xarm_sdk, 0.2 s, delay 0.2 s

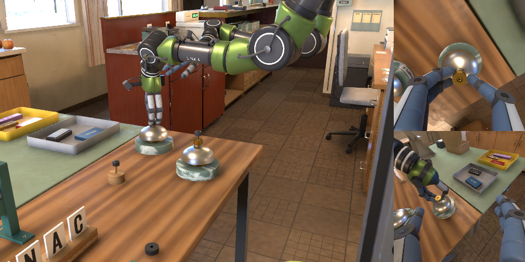R 591 -145 213, 61 58 -54, 65 -76 -7, 126, tips 0 -75 146, 12 74 147, -12 74 147. L 617 18 99, -1 1 -100, 56 -83 -2, 23, tips 0 22 145, 12 -18 147, -12 -18 146. Camera 216 1053 465, 23 -91 -35, -97 -24 0
right.set_servo_cartesian([590.5, -145.4, 213.4, -172.6, -56.7, 34.6])
right.set_gripper_position(850)
right.move_thumb(0.0, -74.8, 145.6)
right.move_index(11.5, 73.6, 146.7)
right.move_middle(-11.5, 73.6, 146.7)
left.set_servo_cartesian([617.3, 18.1, 98.8, -179.0, 0.3, 34.1])
left.set_gripper_position(155)
left.move_thumb(0.0, 22.2, 145.2)
left.move_index(11.5, -18.0, 146.5)
left.move_middle(-11.5, -17.7, 146.3)

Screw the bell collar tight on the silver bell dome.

right.set_servo_cartesian([590.5, -145.4, 213.6, -172.7, -56.7, 34.7])
left.set_servo_cartesian([617.8, 16.0, 99.5, -179.7, -0.1, 16.8])
left.set_gripper_position(23)
left.move_thumb(0.0, 7.1, 139.7)
left.move_index(11.5, -6.6, 142.5)
left.move_middle(-11.5, -7.1, 142.4)
